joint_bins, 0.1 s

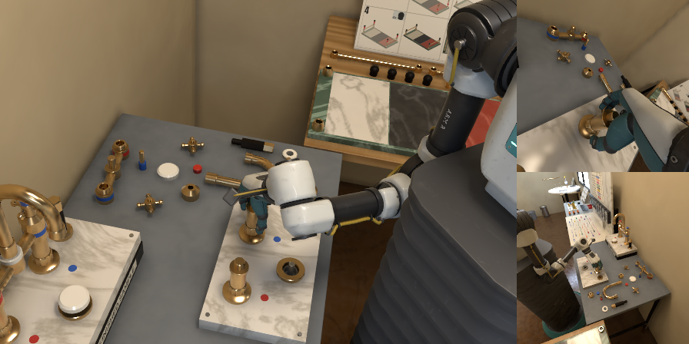R joints -8 2 110 -36 -104 88, 290 -346 88, -1 0 -100, -11 -99 0, 54, tips 15 12 124, 23 81 125, 6 81 125, -10 41 65, -22 40 58. Torso joints 453. Base. Camera 701 304 938, -39 -62 -69, -88 46 8

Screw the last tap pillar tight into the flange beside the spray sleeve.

119 131 136 134 144 108 144 128 128 128 128 128 128 128 128 128 128 128 128 128 128 128 128 128 128 128
